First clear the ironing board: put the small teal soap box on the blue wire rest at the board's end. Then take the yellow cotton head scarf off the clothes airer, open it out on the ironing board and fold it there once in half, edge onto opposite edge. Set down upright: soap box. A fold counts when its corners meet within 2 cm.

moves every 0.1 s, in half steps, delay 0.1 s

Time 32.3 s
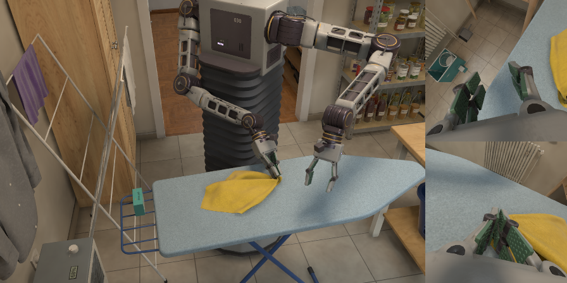C537 R552753529535558426410500457003e461711643 L580721480475587457414500551059e654649584

L442502502496494501500
L419502501494492502500
L402502502495492504500
L399504503493490504497
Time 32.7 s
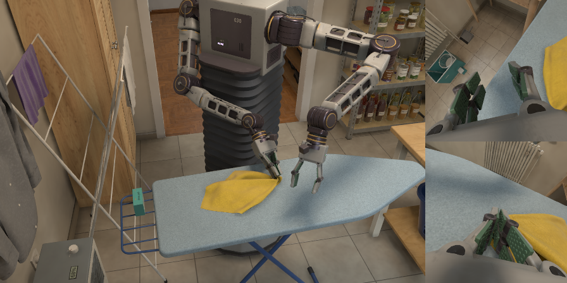C537 R552753529535558426410500457003e461711643 L566723479476585453412500547059e650647576

L397506503493490504500
L397506503493492504500
L397504503495492504500
Re505498496 L399506505495490504500e423478425
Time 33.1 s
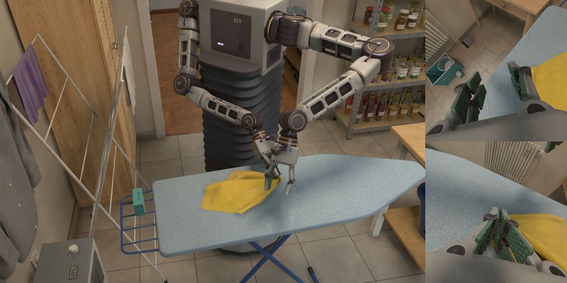C537 R552753529535558426410500457003e461711643 L543725479477582448408500540056e639644561

L397506503493490504500
L401504504492490502500
L403514518494490502497
L410522527495490504496
